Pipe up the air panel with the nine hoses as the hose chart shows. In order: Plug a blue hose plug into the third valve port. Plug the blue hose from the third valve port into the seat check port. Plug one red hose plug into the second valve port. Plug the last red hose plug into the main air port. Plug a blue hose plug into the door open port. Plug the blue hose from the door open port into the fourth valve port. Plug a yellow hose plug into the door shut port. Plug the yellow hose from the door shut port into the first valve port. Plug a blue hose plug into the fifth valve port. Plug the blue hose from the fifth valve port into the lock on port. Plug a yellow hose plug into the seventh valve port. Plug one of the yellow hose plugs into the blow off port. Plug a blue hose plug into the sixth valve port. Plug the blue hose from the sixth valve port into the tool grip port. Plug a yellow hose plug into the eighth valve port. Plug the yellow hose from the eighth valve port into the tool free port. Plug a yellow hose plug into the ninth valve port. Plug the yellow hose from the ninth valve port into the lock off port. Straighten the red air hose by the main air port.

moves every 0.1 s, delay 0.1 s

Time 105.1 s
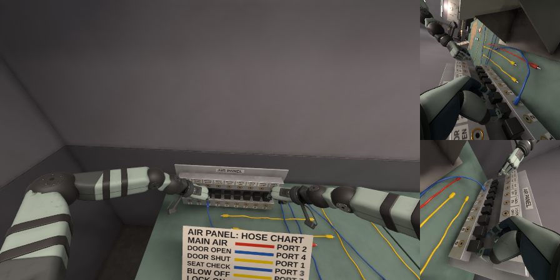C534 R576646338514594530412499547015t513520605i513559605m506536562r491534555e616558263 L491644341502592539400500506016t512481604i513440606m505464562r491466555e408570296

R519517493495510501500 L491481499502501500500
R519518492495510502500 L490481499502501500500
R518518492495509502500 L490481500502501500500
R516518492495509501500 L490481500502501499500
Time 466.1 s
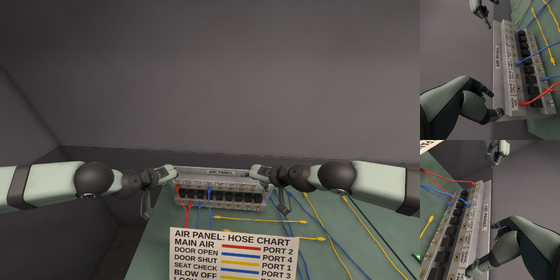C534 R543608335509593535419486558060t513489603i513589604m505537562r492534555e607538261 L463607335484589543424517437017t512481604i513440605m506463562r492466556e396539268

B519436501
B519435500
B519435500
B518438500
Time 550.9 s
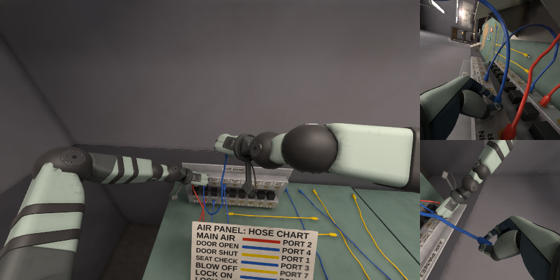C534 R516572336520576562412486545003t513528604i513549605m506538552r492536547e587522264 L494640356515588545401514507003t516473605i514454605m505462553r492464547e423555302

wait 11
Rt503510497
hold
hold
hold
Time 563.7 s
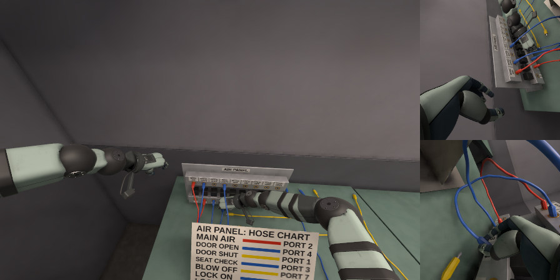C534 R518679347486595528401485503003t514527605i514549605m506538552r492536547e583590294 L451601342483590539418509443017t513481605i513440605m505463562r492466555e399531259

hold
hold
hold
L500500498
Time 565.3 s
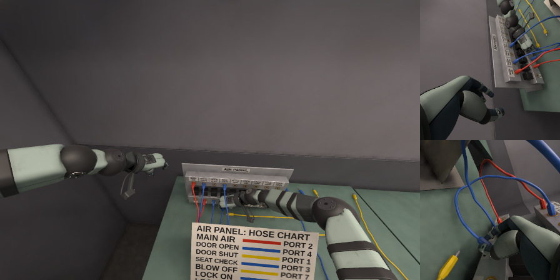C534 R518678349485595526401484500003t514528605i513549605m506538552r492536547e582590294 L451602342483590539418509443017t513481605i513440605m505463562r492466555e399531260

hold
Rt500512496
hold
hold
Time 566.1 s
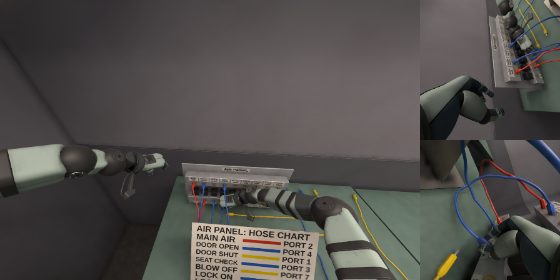C534 R518678349485595526401484499003t513528604i513549605m506538552r492536547e581590294 L451602342483590539418509443017t513481605i513440605m505463562r492466555e399531260

R501499499
R501498500
hold
R501498500
R501499500
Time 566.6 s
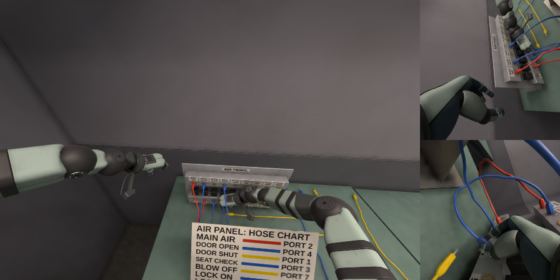C534 R518677349485595526401484499003t513528604i513549605m506538552r492536547e581590294 L451602342483590539418509443017t513481605i513440605m505463562r492466555e399531260

R501499500
R500499500
hold
hold
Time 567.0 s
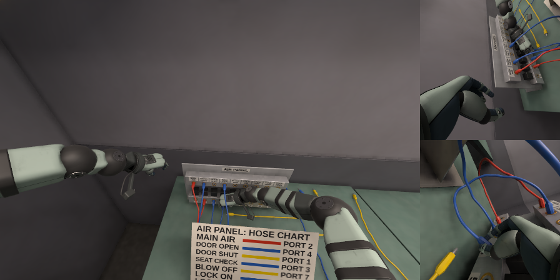C534 R518677350485595525401484499003t513528604i513549605m506538552r492536547e581590294 L451602342483590539418509443017t513481605i513440605m505463562r492466555e399531260

hold
hold
hold
hold
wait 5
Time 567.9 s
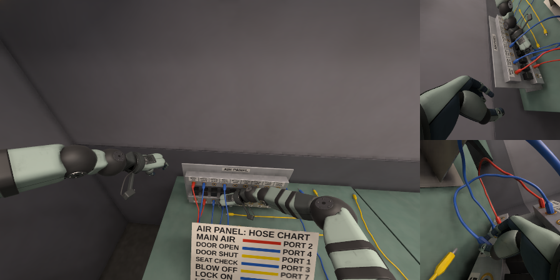C534 R518677350485595526401484499003t513528604i513549605m506538552r492536547e581590294 L451602342483590539418509443017t513481605i513440605m505463562r492466555e399531260

hold
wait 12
R501500499
hold
R501500499
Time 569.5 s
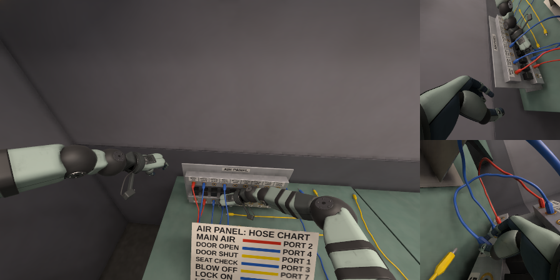C534 R518678350485595526401484499003t513528604i513549605m506538552r492536547e581590294 L451602342483590539418509443017t513481605i513440605m505463562r492466555e399531260

hold
R501499500
hold
hold
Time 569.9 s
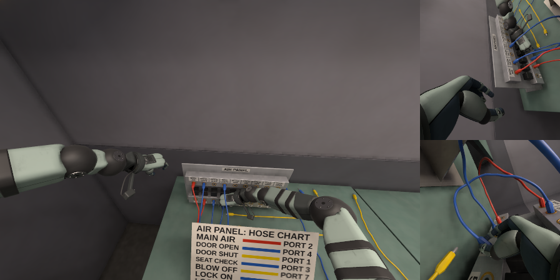C534 R519678350485595526401484499003t513528604i513549605m506538552r492536547e580591294 L451602342483590539418509443017t513481605i513440605m505463562r492466555e399531260

hold
hold
R500498499501501500500
R500498499502502500500
R501497498503502500500
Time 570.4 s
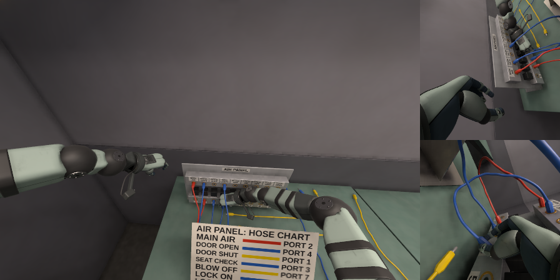C534 R519677350485595526401484500003t513528604i513549605m506538552r492536547e580590294 L451602342483590539418509443017t513481605i513440605m505463562r492466555e399531260

R501497498503502500500
R501497498503502500500
R500496498503501500500
R500496498503501500500
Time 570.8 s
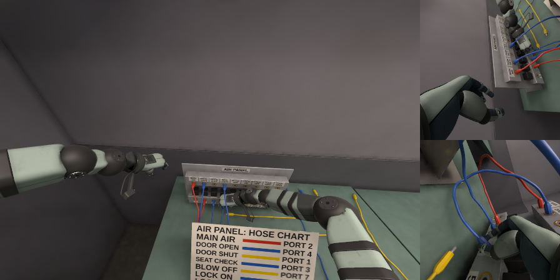C534 R519677350486594531401485502003t513528604i513549605m506538552r492536547e582590294 L451602342483590539418509443017t513481605i513440605m505463562r492466555e399531260

R500496499503502500500
R501497499503502500500e505502498
R501497499503502500500
R501497499503502500500
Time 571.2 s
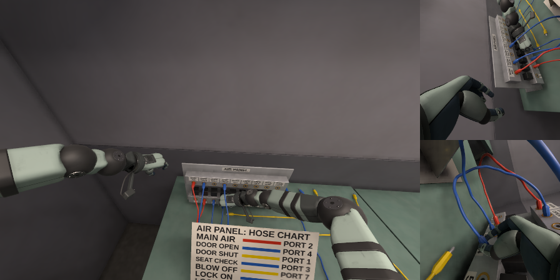C534 R519675350487593535401484504003t514528604i513549605m506538552r492536547e584588293 L451601342483590539418509443017t513481605i513440605m505463562r492466555e399531260

R500496500503502500500 L501498499
R500496500503502500500
R500496499503501500500
R501497499503501500500
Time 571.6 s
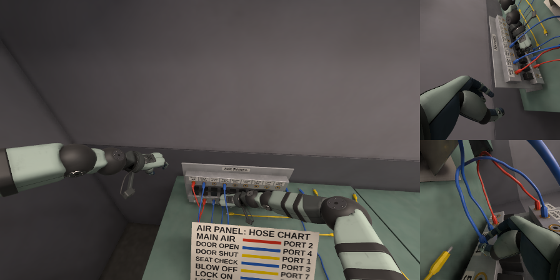C534 R518674350488592538401484506003t514528604i513549605m506538552r492536547e586588293 L452601342483590539418509443017t513481605i513440605m505463562r492466555e399531260

R501498499503501500500
Rt499511497
hold
hold
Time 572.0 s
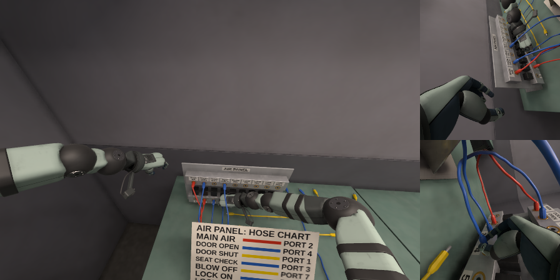C534 R518674350488590541401484506003t514528604i513549605m506538552r492536547e587588293 L452601342483590539418509443017t513481605i513440605m505463562r492466555e399531260

Rt500518493i503484493m500500501r500500501
Rt501527488i505476488
Rt501527487i505475487
Rt501527487i505475487
R501499500r500500499
hold
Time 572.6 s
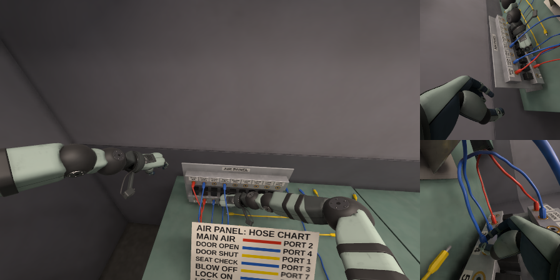C534 R519674350488590541401484506001t514529604i513549605m506538553r492536547e587588293 L452601342483590539418509443017t513481605i513440605m505463562r492466555e399531260

R501499501
hold
R500499502
hold
R501499503
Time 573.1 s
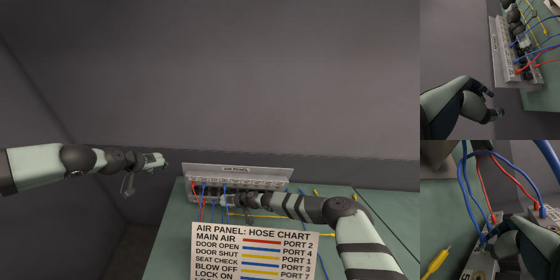C534 R519674351488590541401484506001t514529604i514549605m506538553r492536547e586588293 L452601342483590539418509443017t513481605i513440605m505463562r492466555e399531260

hold
R501499502
R501498503
R501498503
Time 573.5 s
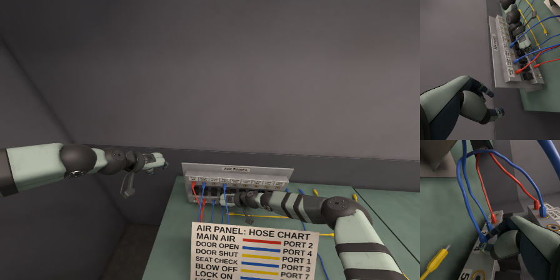C534 R519674351488590541401484506001t514529604i514549605m506538553r492536547e586588293 L452601342483590539418509443017t513481605i513440605m505463562r492466555e399531260

R501499504
R501499504
R501498505
R501498505
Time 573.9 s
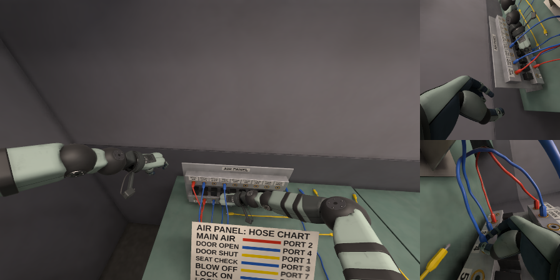C534 R519674352488591541401484506001t515529604i514549605m506538553r492536547e585588293 L452601343483590539418509443017t513481605i513440605m505463562r492466555e399531260

R501498506
hold
R502498506
R502498507501501500500t498526488m500500499
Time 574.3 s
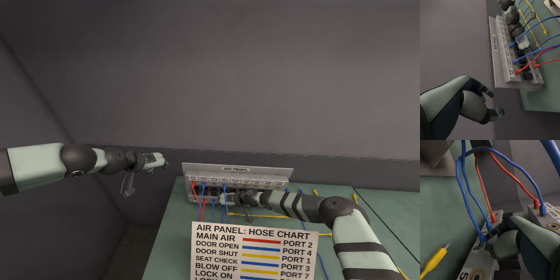C534 R518674353488591540401484506001t515529604i514549605m506538553r492536547e585588294 L452601343483590539418509443017t513481605i513440605m505463562r492466555e399531261

hold
hold
hold
R502499508
hold
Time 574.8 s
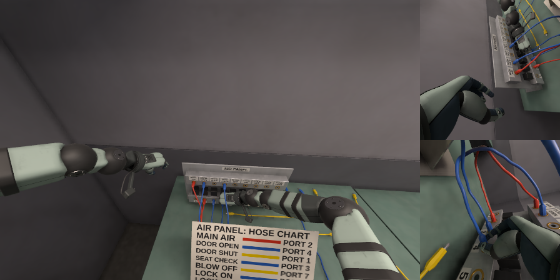C534 R519674353488591540401484506001t515529604i514549605m506538552r492536547e585589294 L452601343483590539418509443017t513481605i513440605m505463562r492466555e399531261

R502498509
hold
R501498507
hold
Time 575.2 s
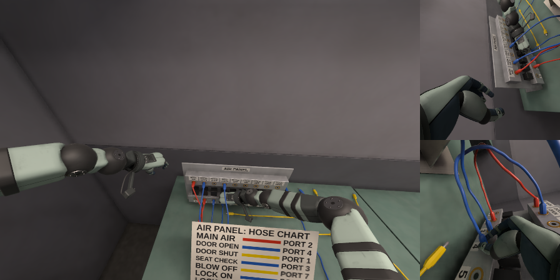C534 R519674354488591540401484506001t515529604i514549605m506538552r492536547e584589294 L452601343483590539418509443017t513481605i513440605m505463562r492466555e399531261

hold
hold
R501498506t497525488
R501498504t497524489i504476488
R501499503t497523490i504477489
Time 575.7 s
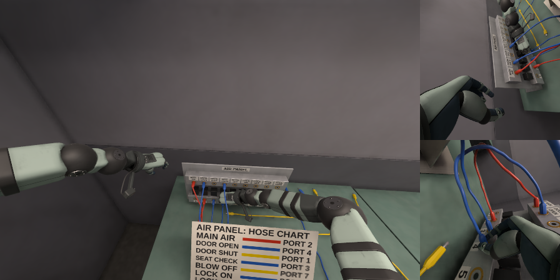C534 R519674354488591540401484506002t515529604i514549605m506538552r492536547e584589294 L452601343483590539418509443017t513481605i513440605m505463562r492466555e399531261

R501499502t496522490i503478490
R501499501i503479490
R501499500t496521491
R501499499
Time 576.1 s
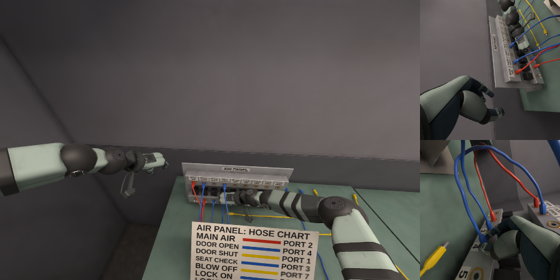C534 R519674353488591541401484507002t514529604i515549605m506538552r492536547e585589294 L452601343483590539418509443017t513481605i513440605m505463562r492466555e399531260

R501498498i502480491
R501498497t498521492
R500499497
R500499496
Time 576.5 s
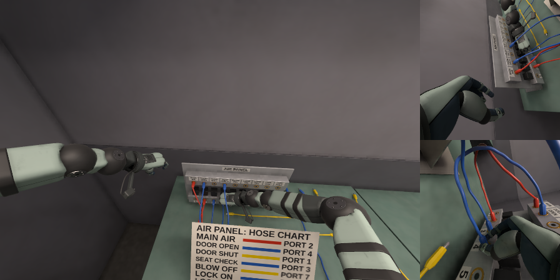C534 R519674352488590541401484507002t512529604i514549605m506538552r492536547e586588293 L452601342483590539418509443017t513481605i513440605m505463562r492466555e399531259

hold
R500499496
hold
hold
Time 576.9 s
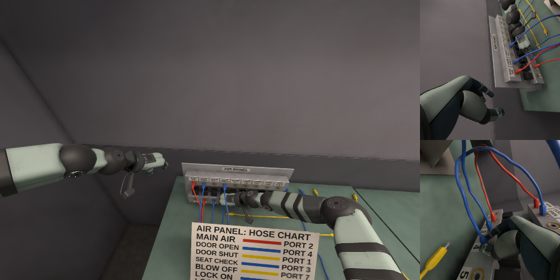C534 R519674352488590541402484507002t511529604i513549605m506538552r492536547e586588292 L451601342483590539418509443017t513481605i513440605m505463562r492466555e399531259

Rt501516494i503484494
Rt500506498i501495498
Rt500499500i500501500
hold
Rt500499500
R501499498i500501500
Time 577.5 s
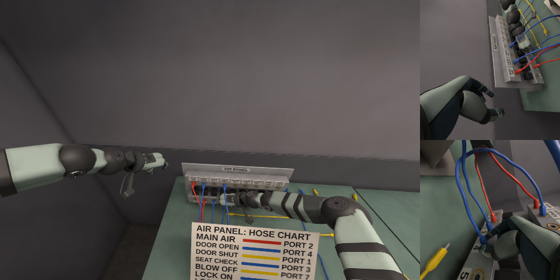C534 R519674351488590541401484507005t511526605i513551605m506538552r492536547e586588293 L451601342483590539418509443017t513481605i513440605m505463562r492466555e399531259

Rt500498500i499503500
Rt501493500i499507500m500499502r500499503
Rt501491500i499508500m500499503r500499504
Rt502494500i500506500m500499507r500499504
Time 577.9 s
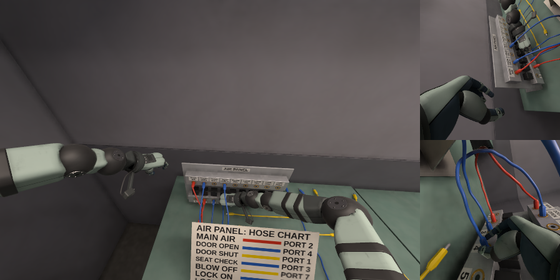C534 R519674351488590541401484507013t511521605i512557605m506537554r492535549e586588293 L452601342483590539418509443017t513481605i513440605m505463562r492466555e399531259

Rm500500505r500499505
Rm499500505r500499505
Rm499500504
hold
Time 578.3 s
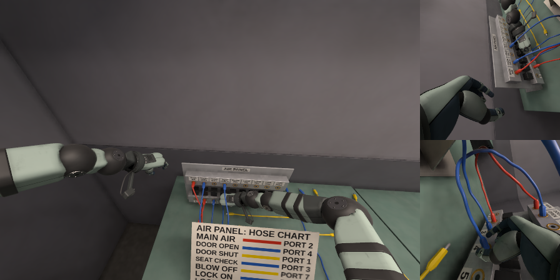C534 R519674351488590541401484507017t513519605i513560605m505537559r492534554e586588293 L452601342483590539418509443017t513481605i513440605m505463562r492466555e399531259

Rm500500502r500500501
Rm500500501
hold
R501498498
R500495496 L502499499
R501491493 L503499499500499500500
R501487491 L503499499500498500500
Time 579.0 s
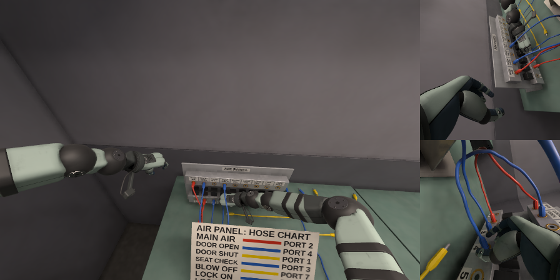C534 R519673350488590541401484507017t513518605i513560605m505536562r492534555e587586292 L452601342483590539418509443017t513481605i513440605m505463562r492466555e399530260

R504483490 L504500499499497499500
R512481489498501500500e516487492 L505500500499496499500
R521481490496503500500 L505499501499496499500
R527481491496503501500 L506499501499496499500
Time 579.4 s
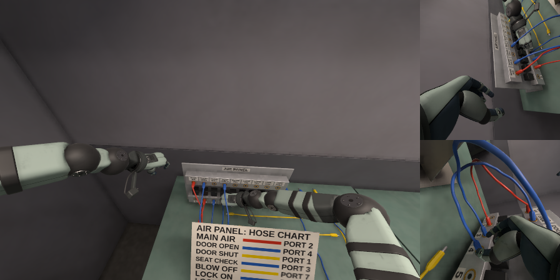C534 R522666347489591540402484508017t513518605i513560605m505536562r492534555e594581289 L453602343482591537421509439017t513481605i513440605m505463562r492466555e402529262

R527481491496503501500 L506499501499495499500
R521477493497504500500 L505499501499495499500
R513473495498505500500 L504499501499495499500
R509468496499506500500 L504500501499495499500
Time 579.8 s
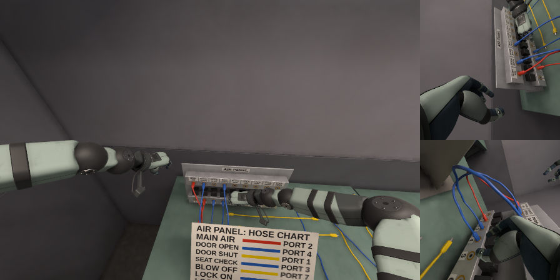C534 R531659344490593536402484513017t513518605i513560605m505536562r492534555e600575285 L455602344481592534425509434017t513481605i513440605m505463562r492466555e404528263

R507466497499506500500 L504500501499496499500
R506465497499505500500 L505500501499496500500
R505466498499505500500e508484489 L505499501499495499500
R503469498499507500500 L505499501499495499500
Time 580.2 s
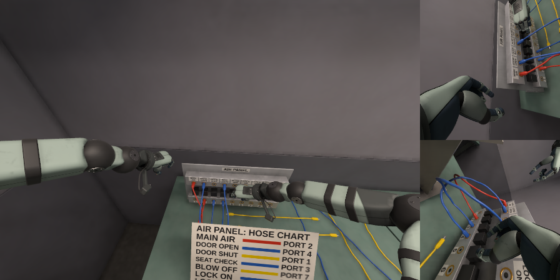C534 R535646343493593535404484522017t513518605i513560605m505536562r492534555e604566280 L457602345480593532430509429017t513481605i513440605m505463562r492466555e408526265

R502473499499508500500 L504500501499496499500
R501473500499509499500 L504500502499496499500
R501474500499511499500 L504499502499495499500
R500475501499511499500 L505499501499495499500
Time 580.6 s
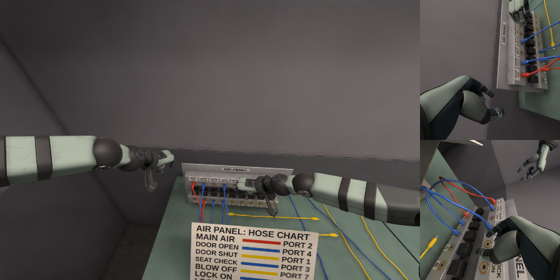C534 R536633343497594535407485533017t513518605i513560605m505536562r492534555e606559276 L458602346479594529435508425017t513481605i513440605m505463562r492466555e411524267

R500477501498511500500 L505500501499495499500
R500478501498511500500 L505500501499496499500
R500480502498511499500 L505499501499496499500
R500483502498511499500 L504499501499495499500
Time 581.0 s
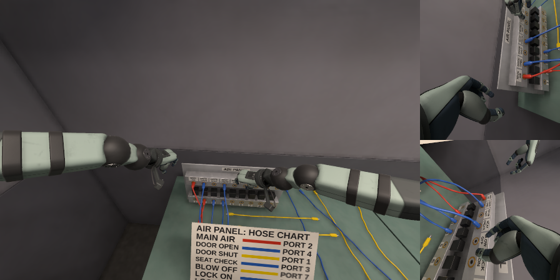C534 R536623344504595532414487550017t513518605i513560605m505536562r492534555e604551275 L461602347479594525441508420017t513481605i513440605m505463562r492466555e416522270

R500485501499511499500 L504500502499495499500
R499486500499511499500 L504500502499496499500
R499486501499511500500 L505500501499496499500
R500486501499511500500 L505500501499495499500
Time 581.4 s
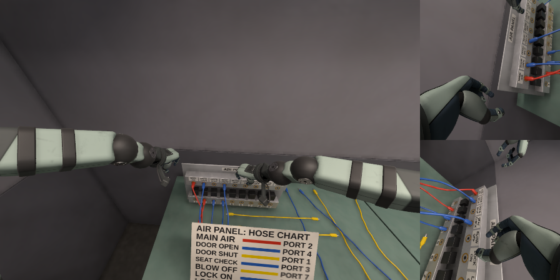C534 R536617345509595529422489561017t513518605i513560605m505536562r492534555e601547275 L462602348479595522446507416017t513481605i513440605m505463562r492466555e419521271

R500487501499511500500 L505500501499495500500
R500488501498511499500 L505499501499495500500
R500489502498511499500e488492505 L504499501499496499500
R500490502499511500500 L504500501499496499500
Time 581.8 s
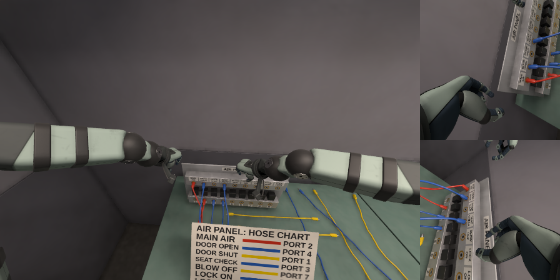C534 R536612346514596525433490573017t513518605i513560605m505536562r492534555e597542275 L465602349478596519452506412017t513481605i513440605m505463562r492466555e423520273

R500491501499511500500 L504500501499495499500
R499492501499510500500 L504499501499496499500
R500495500499508500500 L503499500500497499500
R500497500499506499500 L502500500500498499500
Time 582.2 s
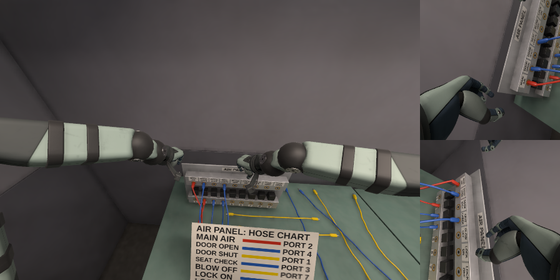C534 R536608347518596520447492584017t513518605i513560605m505536562r492534555e592538276 L466603350478596516458506409017t513481605i513440605m505463562r492466555e427520275

R500498500499504499500 L502500500500498500500
hold
hold
hold
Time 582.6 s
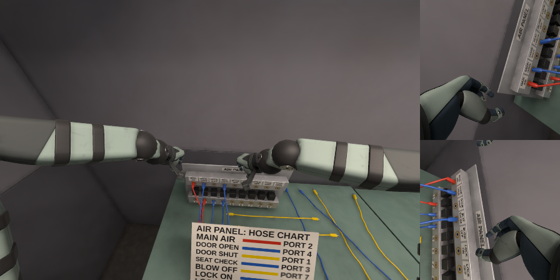C534 R536608347519596518451493587017t513518605i513560605m505536562r492534555e590537277 L467603350478596516460506408017t513481605i513440605m505463562r492466555e429520275

hold
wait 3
R499500498
L499499498
hold
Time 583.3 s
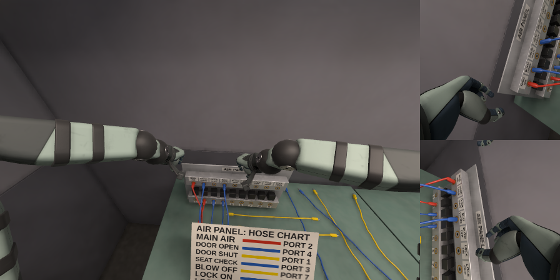C534 R536608347519596518450493587017t513518605i513560605m505536562r492534555e590537277 L467603350478596516460506408017t513481605i513440605m505463562r492466555e428520275

R500499499
L500500499
B500498500
B499494500
B498487500
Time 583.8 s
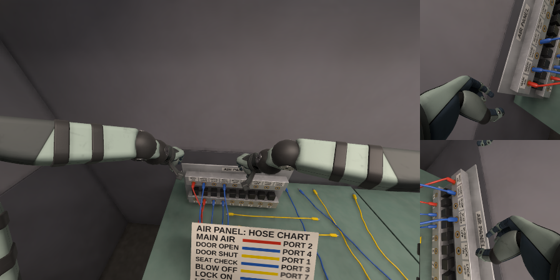C534 R536608347520596518450493587017t513518605i513560605m505536562r492534555e590537277 L467603350478596516460506408017t513481605i513440605m505463562r492466555e428520275

L503498498500500500500 B497479500
B496471500
B495464500
B494458500
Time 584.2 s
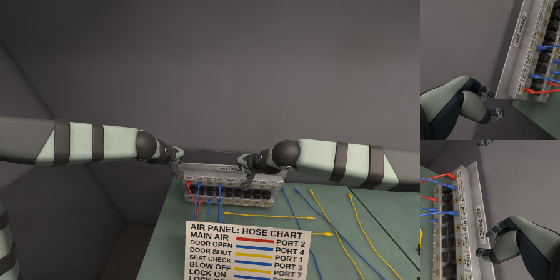C534 R537608347520596518450494587017t513518605i513560605m505536562r492534555e592537276 L468603350479596515460506408017t513481605i513440605m505463562r492466555e430520275

B493453500
B493448500
B492443500
B492438500
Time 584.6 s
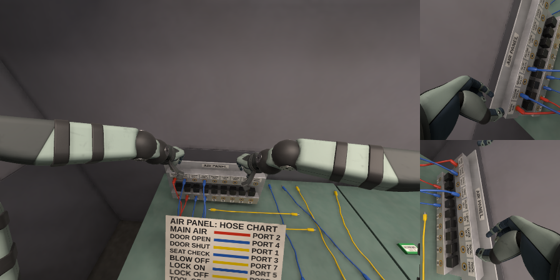C534 R536608347520596518450494587017t513518605i513560605m505536562r492534555e594537276 L467603350478596515460506408017t513481605i513440605m505463562r492466555e432520274

L503499498 B491436500
B491434500
B490432499
B490431500
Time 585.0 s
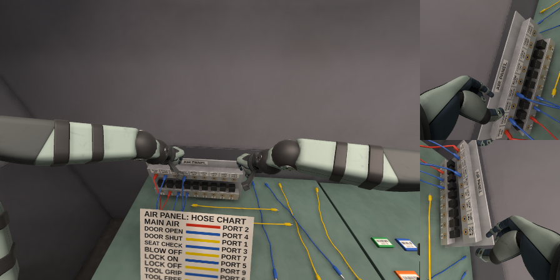C534 R536608347519596518450493587017t513518605i513560605m505536562r492534555e590537277 L467603350478596515460506408017t513481605i513440605m505463562r492466555e428520275

B491432500
B491433500
B491434500
B491436500
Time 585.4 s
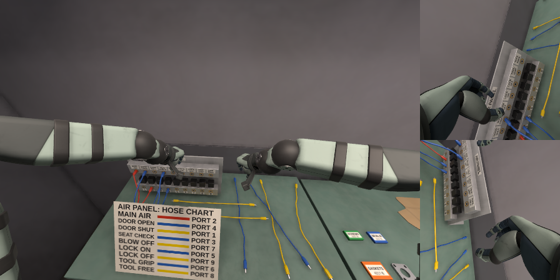C534 R536608347519596518450493587017t513518605i513560605m505536562r492534555e593537276 L467603350478596515460506408017t513481605i513440605m505463562r492466555e431520274

B492440500
B492445500
B493448500
B494454500
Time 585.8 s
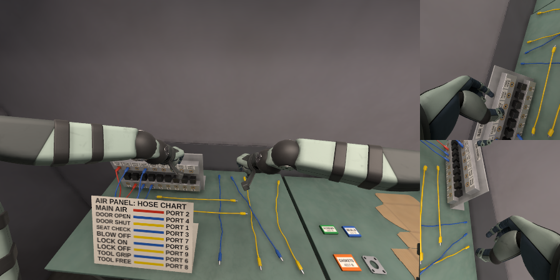C534 R536608347519596518450493587017t513518605i513560605m505536562r492534555e591537276 L467603350478596515460506408017t513481605i513440605m505463562r492466555e430520275

B494460500
B495467500
B496473500
B498480500
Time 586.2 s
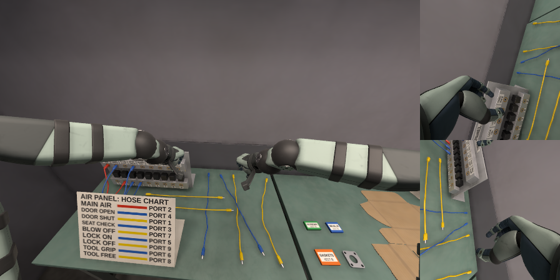C534 R536608347519596518450493587017t513518605i513560605m505536562r492534555e588537277 L466603350478596515460506408017t513481605i513440605m505463562r492466555e427520275

B498488500
hold
hold
hold
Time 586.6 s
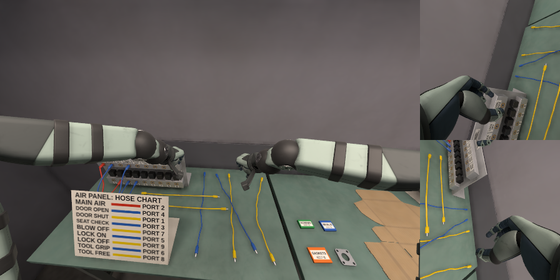C534 R536608347519596518450493587017t513518605i513560605m505536562r492534555e588537277 L466603350478596515460506408017t513481605i513440605m505463562r492466555e427520275

R496503500500501500500
R496508501500503501500
R493516503499505501500
R490523504499507502500
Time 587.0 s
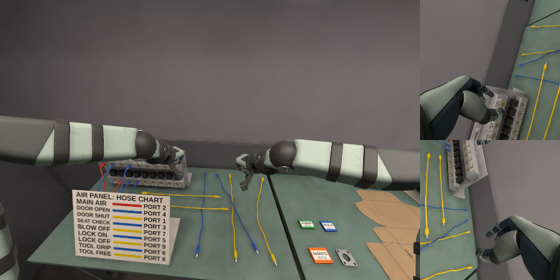C534 R535610347519596518452493587017t513518605i513560605m505536562r492534555e589538278 L467603350478596515460506408017t513481605i513440605m505463562r492466555e429520275

R485530506499509502500
R483535507499510502500
R483538507499511502500
R485538506500511502500
